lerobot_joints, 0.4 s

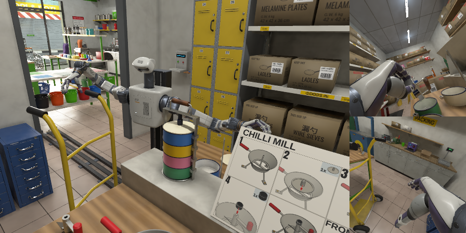R joints 72 106 -31 119 115 -70 31, 384 -384 264, 20 36 -91, 98 -4 20, 96, tips 15 -12 123, 21 106 124, 4 106 125, -13 107 122, -28 104 102. L joints -51 41 82 107 -4 -28 74, 231 831 183, 54 74 -39, -3 -45 -89, 15, tips 19 -33 124, 19 -64 126, 4 -62 124, -12 -58 122, -28 -59 109. Torso joints 513. Base. Camera 1306 954 638, -81 -47 -34, -51 86 2
{"right_j1.pos": 71.6, "right_j2.pos": 106.5, "right_j3.pos": -30.9, "right_j4.pos": 118.9, "right_j5.pos": 114.7, "right_j6.pos": -69.8, "right_j7.pos": 30.9, "right_grip.pos": 100, "right_thumb_x.pos": 15.0, "right_thumb_y.pos": -12.0, "right_thumb_z.pos": 123.1, "right_index_x.pos": 21.1, "right_index_y.pos": 105.7, "right_index_z.pos": 124.2, "right_middle_x.pos": 4.0, "right_middle_y.pos": 106.2, "right_middle_z.pos": 125.3, "right_ring_x.pos": -12.5, "right_ring_y.pos": 106.7, "right_ring_z.pos": 121.6, "right_little_x.pos": -28.1, "right_little_y.pos": 104.4, "right_little_z.pos": 102.2, "left_j1.pos": -51.3, "left_j2.pos": 40.6, "left_j3.pos": 81.7, "left_j4.pos": 107.1, "left_j5.pos": -3.9, "left_j6.pos": -28.1, "left_j7.pos": 74.4, "left_grip.pos": 16, "left_thumb_x.pos": 19.3, "left_thumb_y.pos": -32.6, "left_thumb_z.pos": 124.4, "left_index_x.pos": 19.0, "left_index_y.pos": -63.5, "left_index_z.pos": 125.6, "left_middle_x.pos": 3.9, "left_middle_y.pos": -61.8, "left_middle_z.pos": 124.5, "left_ring_x.pos": -12.1, "left_ring_y.pos": -57.5, "left_ring_z.pos": 121.6, "left_little_x.pos": -27.9, "left_little_y.pos": -59.2, "left_little_z.pos": 109.2, "t1.pos": 512.6, "forward.pos": 0.0, "left.pos": 0.0, "turn_left.pos": 0.0}

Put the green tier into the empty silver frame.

{"right_j1.pos": 71.6, "right_j2.pos": 106.5, "right_j3.pos": -30.9, "right_j4.pos": 118.9, "right_j5.pos": 114.7, "right_j6.pos": -69.8, "right_j7.pos": 30.9, "right_grip.pos": 100, "right_thumb_x.pos": 14.9, "right_thumb_y.pos": -11.9, "right_thumb_z.pos": 123.1, "right_index_x.pos": 21.1, "right_index_y.pos": 105.6, "right_index_z.pos": 124.3, "right_middle_x.pos": 3.9, "right_middle_y.pos": 106.2, "right_middle_z.pos": 125.3, "right_ring_x.pos": -12.6, "right_ring_y.pos": 106.7, "right_ring_z.pos": 121.6, "right_little_x.pos": -28.1, "right_little_y.pos": 104.4, "right_little_z.pos": 102.2, "left_j1.pos": -52.1, "left_j2.pos": 39.6, "left_j3.pos": 82.1, "left_j4.pos": 106.8, "left_j5.pos": -4.1, "left_j6.pos": -24.6, "left_j7.pos": 73.8, "left_grip.pos": 0, "left_thumb_x.pos": 19.8, "left_thumb_y.pos": -62.7, "left_thumb_z.pos": 110.4, "left_index_x.pos": 19.7, "left_index_y.pos": -40.2, "left_index_z.pos": 116.3, "left_middle_x.pos": 4.9, "left_middle_y.pos": -55.5, "left_middle_z.pos": 121.4, "left_ring_x.pos": -12.1, "left_ring_y.pos": -57.5, "left_ring_z.pos": 121.7, "left_little_x.pos": -27.9, "left_little_y.pos": -59.2, "left_little_z.pos": 109.2, "t1.pos": 512.6, "forward.pos": 0.0, "left.pos": 0.0, "turn_left.pos": 0.0}
